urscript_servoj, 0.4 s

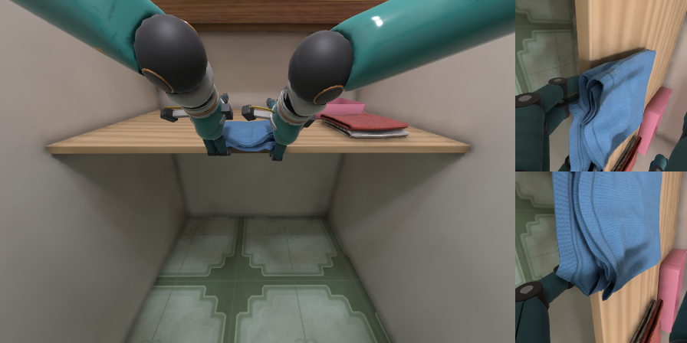R joints 103 45 -93 109 23 -66 106, 606 -20 815, 77 17 -62, 63 0 78, 99, tips 0 -16 137, 12 100 131, -12 100 131. L joints 114 52 -107 115 -153 69 114, 600 99 825, 78 -2 -63, 63 0 78, 108, tips 0 100 130, 12 -25 147, -12 -25 147. Torso joints 398. Base. Head 2 28. Camera 189 3 952, 88 3 -47, 3 -100 0
servoj([1.8051, 0.7921, -1.6289, 1.8950, 0.4027, -1.1557, 1.8542]) # right
rq_move(56) # right
set_thumb([0.000, -0.016, 0.137]) # right
set_index([0.012, 0.100, 0.131]) # right
set_middle([-0.012, 0.100, 0.131]) # right
servoj([1.9837, 0.9095, -1.8612, 2.0128, -2.6754, 1.2023, 1.9942]) # left
rq_move(37) # left
set_thumb([0.000, 0.100, 0.130]) # left
set_index([0.012, -0.025, 0.147]) # left
set_middle([-0.012, -0.025, 0.147]) # left
set_torso([0.398])
set_base([0.000, 0.000, 0.0000])
set_head([0.0344, 0.4886])

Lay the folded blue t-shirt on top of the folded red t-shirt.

servoj([1.8092, 0.7943, -1.6242, 1.8844, 0.4119, -1.1459, 1.8438]) # right
rq_move(55) # right
set_thumb([0.000, -0.016, 0.138]) # right
servoj([1.9854, 0.9090, -1.8578, 1.9992, -2.6683, 1.1919, 1.9838]) # left
set_head([0.0330, 0.4888])
